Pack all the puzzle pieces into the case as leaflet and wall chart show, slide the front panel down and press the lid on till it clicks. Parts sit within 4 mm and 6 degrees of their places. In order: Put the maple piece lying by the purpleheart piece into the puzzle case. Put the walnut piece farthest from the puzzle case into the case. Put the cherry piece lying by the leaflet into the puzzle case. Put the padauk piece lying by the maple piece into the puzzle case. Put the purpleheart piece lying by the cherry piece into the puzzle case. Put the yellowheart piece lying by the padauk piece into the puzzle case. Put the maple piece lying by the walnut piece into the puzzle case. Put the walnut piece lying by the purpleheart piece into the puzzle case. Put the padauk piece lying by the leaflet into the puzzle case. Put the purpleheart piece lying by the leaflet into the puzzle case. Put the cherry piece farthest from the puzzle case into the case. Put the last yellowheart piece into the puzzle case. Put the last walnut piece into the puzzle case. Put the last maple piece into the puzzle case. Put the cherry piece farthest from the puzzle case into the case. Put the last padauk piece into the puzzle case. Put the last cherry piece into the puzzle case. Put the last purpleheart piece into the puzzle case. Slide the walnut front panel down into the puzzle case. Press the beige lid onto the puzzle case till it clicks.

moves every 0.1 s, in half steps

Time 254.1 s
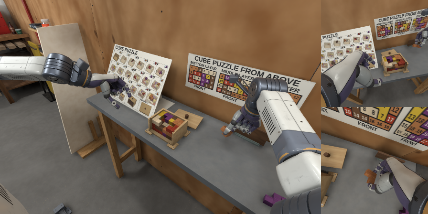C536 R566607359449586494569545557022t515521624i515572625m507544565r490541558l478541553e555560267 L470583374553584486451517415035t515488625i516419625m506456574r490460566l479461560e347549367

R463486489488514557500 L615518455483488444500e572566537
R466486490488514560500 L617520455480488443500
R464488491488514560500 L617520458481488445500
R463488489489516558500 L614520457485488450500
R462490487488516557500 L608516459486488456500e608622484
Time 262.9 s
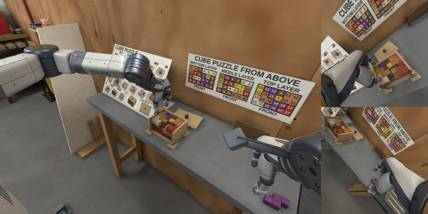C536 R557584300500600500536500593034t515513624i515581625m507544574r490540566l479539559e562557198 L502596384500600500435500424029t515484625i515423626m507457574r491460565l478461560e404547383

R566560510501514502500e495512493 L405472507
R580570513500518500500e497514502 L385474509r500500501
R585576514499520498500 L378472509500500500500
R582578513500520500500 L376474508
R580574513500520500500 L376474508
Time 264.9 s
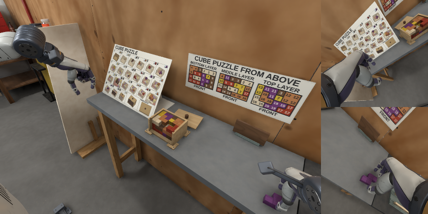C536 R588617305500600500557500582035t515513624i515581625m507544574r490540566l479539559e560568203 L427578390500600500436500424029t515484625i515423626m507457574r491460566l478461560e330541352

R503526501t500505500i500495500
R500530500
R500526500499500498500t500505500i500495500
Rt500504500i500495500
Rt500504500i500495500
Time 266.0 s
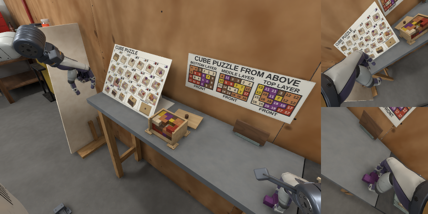C536 R588623305500600500557500582022t515520624i515571625m507544572r490540564l479539558e560570203 L427578390500600500436500424029t515484625i515423626m507457574r491460566l478461560e331541352

R496452505i500494499m500500497r500500497
R478438520500502500500m500500497r500500497l501501498
R452438540t501507499m500500497l500500498e512492535
R431452562500502500500m500500497r500500497l500500498
R417472577498502501500
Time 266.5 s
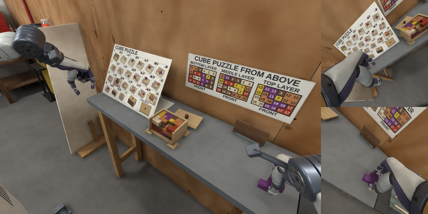C536 R580610312500600500558500581022t515521624i515571625m507544567r491540560l479539555e562568209 L427578390500600500436500424029t515484625i515423626m507457574r491460566l478461560e331542352

R409482583498502501500
R409484583500504500500m500500499r499501499l500501499 L500500500
R408488581
R406488582500502500500e487516604
R408486581500504500500e481510606
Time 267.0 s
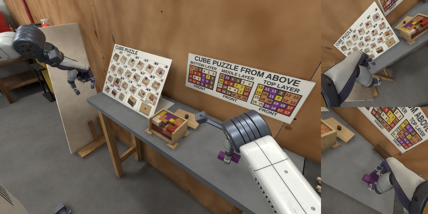C536 R556606334500600500560500580022t515521624i515571625m507544566r490541559l479540553e560575235 L427578390500600500436500424029t515484625i515423626m507457574r491460566l478461560e331542352

R407486584e473508609
R408488581500502500500e465506607
R406488582500502500500e458502607
R408486581500504500500e451498605
R409486580e446494601
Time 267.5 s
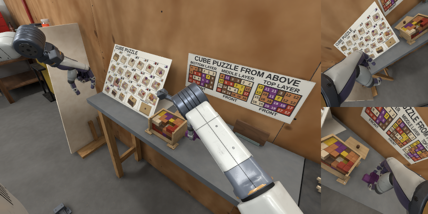C536 R531602356500600500563500578022t515521624i515571625m507544566r490541559l478540553e550576263 L427578390500600500436500424029t515484625i515423626m507457574r491460566l478461560e331541352

R411488579500502500500e441490594
R416492575e438488587
R427498563500502500500e443490569
R442506550e450496551
R467520530503502501500e469504526
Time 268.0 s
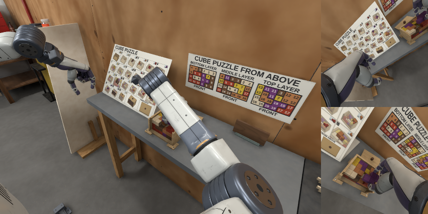C536 R511601373500600499564501577022t515521624i515571625m507544566r490541559l478540553e535574284 L427578390500600500436500424029t515484625i515423626m507457574r491460566l478461560e331542352

R486530512
R498522501
R500508500
hold
R500500500
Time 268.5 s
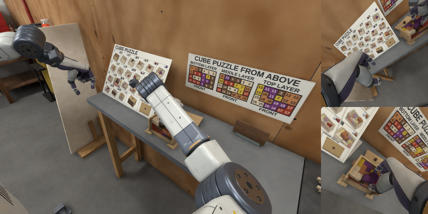C536 R509605375500600500565500576022t515521624i515571625m507544566r490541559l478540553e534575285 L427578390500600500435500424029t515484625i515423626m507457574r491460566l478461560e330541352

hold
R500504500499498498500
R500508500497496499500
R498512501
R500514500
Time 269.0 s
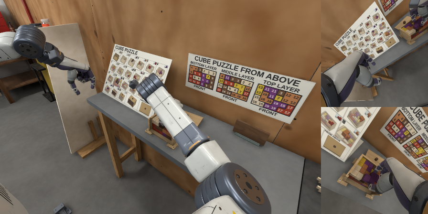C536 R509607375500600499563501578022t515521624i515571625m507544566r490541559l478540553e534576285 L427578390500600500436500424029t515484625i515423626m507457574r491460566l478461560e330541352

R500510500
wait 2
R500500500t500505499i501495499r500501500
Rt500502500i500498500
R500498500t500499500i500501500r500499500
R500496500t500497500i500503500r500499500
R500484500t500496500i500504500
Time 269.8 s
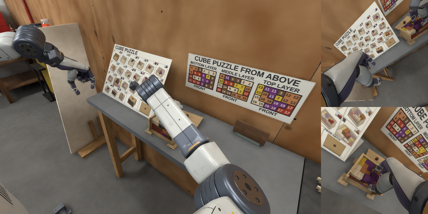C536 R509608375500600499563501578024t515519624i515573625m507544566r490541559l479540553e533576284 L427578390500600500436500424029t515484625i515423626m507457574r491460566l478461560e330541352

R500470500
R500460500t500499500i500503500m500500504r500500502l500500502
R500460500m500500506r500500504
R500474500m500500506r500499504l501498503
R500490500m499500504r500499503l501498503
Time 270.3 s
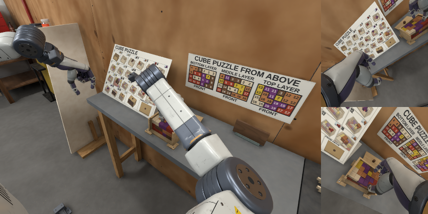C536 R509599375500600499563501577029t515517624i515577625m507544571r490540562l478540555e534573286 L427578390500600500436500424029t515484625i515423626m507457574r491460566l478461560e330541352

Rm499500503r500500502l501499503
Rr500500502l500500502
R503498501t500506500i500494500m500500501r500501502l500501502
R514488500t500502500i500498500
R535480498t500506499i501493499m500500498r500501499l500501500
R565484496t500504500i500494500m500500501r500500501l500500501
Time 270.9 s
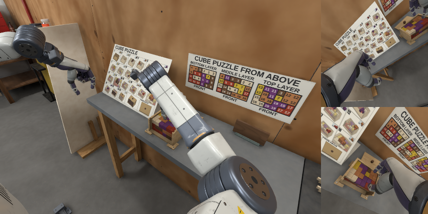C536 R512597375500600499563501578023t515520624i515574625m506543573r490541565l479539559e535571285 L427578390500600500436500424029t515484625i515423626m507457574r491460566l478461560e330541352

R593494494500502500500i500495500m500500501
R611500491500504500500t500503500i500496500e543488463
R621502492500504500500t500504500i500496500e541486462
R622500493502504499500t500504500e537486465
R622500493502504499500t500501500i500499500
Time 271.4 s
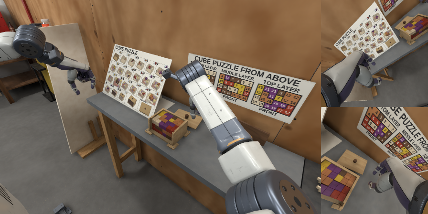C536 R541596373500600499565501576013t515527624i515567625m506543574r490540566l478539560e545568276 L427578390500600500436500424029t515484625i515423626m507457574r491460566l478461560e330541352

R621500492502504499500t500505499i500494499m500500498r500500498l500500498
R624500492t500501500i500498500m500501500r500500499l500500499
R624502492502504499500t500505499i500494499m500500498r500500498l501500498
R621500492502504499500t500499500i500502500m500500501r500500501l501500501
R618500491502504499500
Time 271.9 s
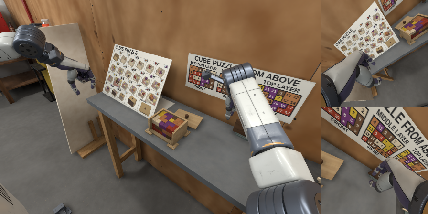C536 R573597371500600500567500574007t516530624i516562625m506543573r490540565l479539558e550565272 L427578390500600500436500424029t515484625i515423626m507457574r491460566l478461560e330542352

R610502494l500500501
R593510494t500499501
R571518497502502499500
R542528498
R516530501
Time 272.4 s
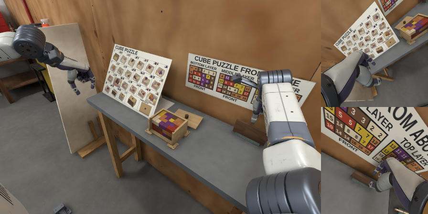C536 R595600370500600500569500573011t515528625i516565625m506544574r490540566l479539560e549561274 L427578390500600500436500424029t515484625i515423626m507457574r491460566l478461560e330542352

R501522502499500498500
R498510501
hold
hold
R501516497
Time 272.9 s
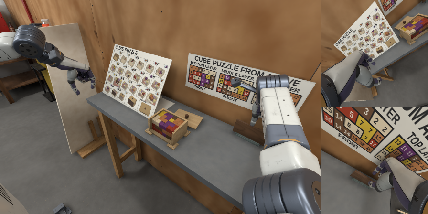C536 R595603370501600500569500573011t515528625i516565625m506544574r490540566l479539560e549562275 L427578390500600500436500424029t515484625i515423626m507457574r491460566l478461560e330542352

R501532497500502500500t500506500i500497501
R501536497
R500528500t500506500i500495500
R500516500t500505500i501493500
Rt500505500i501493500
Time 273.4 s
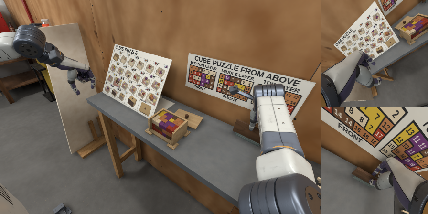C536 R595610369500600500569500572001t515535625i516560626m506544574r490540566l479539560e548565274 L427578390500600500436500424029t515484625i515423626m507457574r491460566l478461560e330542352

R500500500t500505500i501493500
Rt500502499e504494495
Rt500506497i501493497m500500499r500500499l500500499
Rt500508497i501492496m500500497r500500497l500500497
R500500500501500502500t501510497i501492497
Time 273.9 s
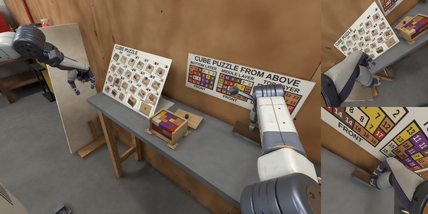C536 R595610369501600500569500572000t515537624i516556626m506544573r490540565l479539558e548565274 L427578390500600500436500424029t515484625i515423626m507457574r491460566l478461560e330542352

Rt501509498m500500497r500500497l501500497
R500494500m500500497r500500497
R498488501i501491497m500500497l501501498
R498480501m500500497r500500497l500501498
R500474500
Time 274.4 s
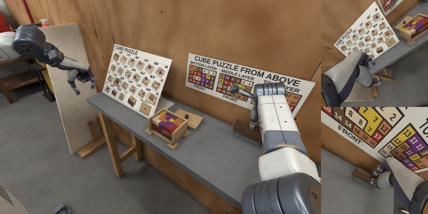C536 R595608369500600500569500572000t515538625i516556626m506544568r491540560l479540554e549564274 L427578390500600500436500424029t515484625i515423626m507457574r491460566l478461560e330542352

R500462500m500500497r499501498l500501499
R496450501
R474444501
R442442501499500498500
R412452503498498497500
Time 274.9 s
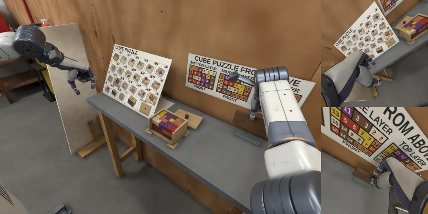C536 R589596370501600500569499572000t515537625i516556626m506544565r490541559l479541553e551561272 L427578390500600500436500424029t515484625i515423626m507457574r491460566l478461560e330542352

R393468504
R381482504497498499500
R377488505497496499500e493508507
R377492505496496498500e487506516
R377492505494498499500e480506524
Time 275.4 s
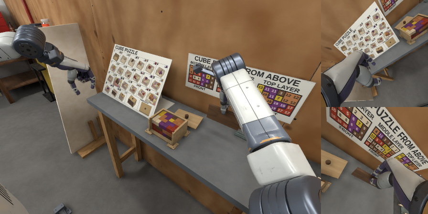C536 R560590370503600499568499574000t515537625i516556626m506544565r490541559l479541553e550563272 L427578390500600500436500424029t515484625i515423626m507457574r491460566l478461560e331542352

R374492505494498499500e476502532
R379492504496496498500
R378492507
R377492505497498499500
R381492504496498498500
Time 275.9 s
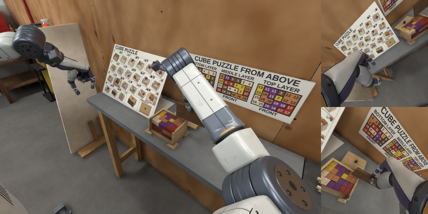C536 R528588372505600497566499575000t515537625i516556626m506544565r490541559l479541553e542565282 L427578390500600500436500424029t515484625i515423626m507457574r491460566l478461560e331542352

R386492504e457486547
R400496504497498499500e467476537
R417500504e471476532
R446510503
R470522502
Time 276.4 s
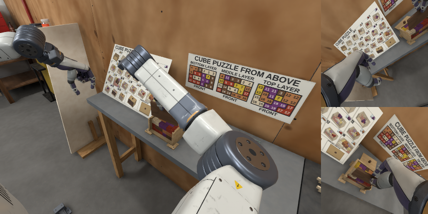C536 R504587372506600495565500576000t515537625i516556626m506544565r490541559l479541553e533561291 L427578390500600500436500424029t515484625i515423626m507457574r491460566l478461560e331542352

R490522500
hold
R500502500500498500500
hold
hold
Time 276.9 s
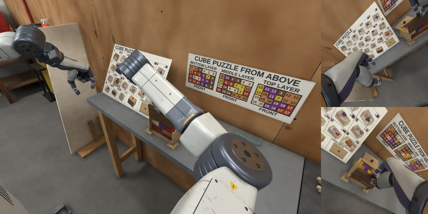C536 R503590372506600495564500577000t515537625i516556626m506544565r490541559l479541553e532563291 L427578390500600500436500424029t515484625i515423626m507457574r491460566l478461560e331542352

R500500500501504497500
R499502498501506494500
R497502499501506494500
hold
hold
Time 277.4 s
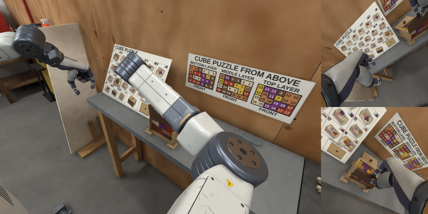C536 R502591372509599495567498574000t515537625i516556626m506544565r490541559l479541553e531563292 L427578390500600500436500424029t515484625i515423626m507457574r491460566l478461560e330542352

hold
R502502499
R500506500
R500508500499500498500
R500508500
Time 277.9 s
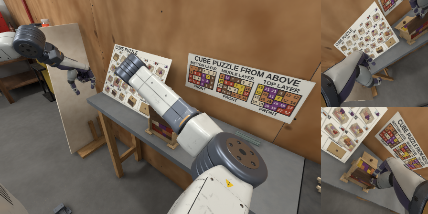C536 R502592372509599495567498574000t515537625i516556626m506544565r490541559l479541553e531563292 L427578390500600500436500424029t515484625i515423626m507457574r491460566l478461560e330542352

R500508500
R500508500
hold
hold
hold
R502502499503500505500
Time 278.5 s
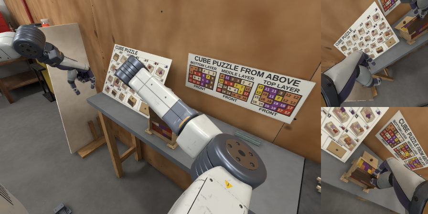C536 R502593372510599495567498574000t515537625i516556626m506544565r490541559l479541553e531564292 L427578390500600500436500424029t515484625i515423626m507457574r491460566l478461560e330542352

R502504496508500509500
R502506496508500509500
R502508499505500507500
R502508499502500503500
R500508500502500503500
